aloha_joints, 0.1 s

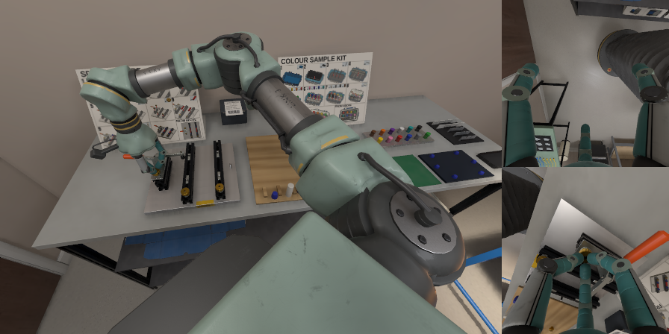R joints 101 20 -106 82 -107 96 -119, 558 -90 120, 0 0 -100, 86 -51 0, 8, tips 0 -12 147, 10 6 147, -11 6 147. L joints -3 127 24 125 -79 100 -79, 307 334 323, 0 0 -100, 0 -100 0, 142, tips 0 82 147, 71 -41 147, -71 -41 147. Torso joints 380. Base. Head -43 49. Camera 83 -52 552, 48 -45 -75, -68 -74 0
[-0.044, 2.223, 0.414, 2.180, -1.385, 1.743, -1.384, 1.00, 0.000, 0.082, 0.147, 0.071, -0.041, 0.147, -0.071, -0.041, 0.147, 1.757, 0.346, -1.842, 1.431, -1.875, 1.668, -2.068, 0.06, 0.000, -0.012, 0.147, 0.010, 0.006, 0.147, -0.011, 0.006, 0.147, 0.380, 0.000, 0.000, 0.000, -0.744, 0.851]

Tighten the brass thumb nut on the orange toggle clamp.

[-0.044, 2.223, 0.414, 2.180, -1.385, 1.743, -1.384, 1.00, 0.000, 0.082, 0.147, 0.071, -0.041, 0.147, -0.071, -0.041, 0.147, 1.779, 0.338, -1.881, 1.430, -1.831, 1.630, -2.572, 0.06, 0.000, -0.011, 0.147, 0.010, 0.006, 0.147, -0.010, 0.006, 0.147, 0.380, 0.000, 0.000, 0.000, -0.744, 0.851]
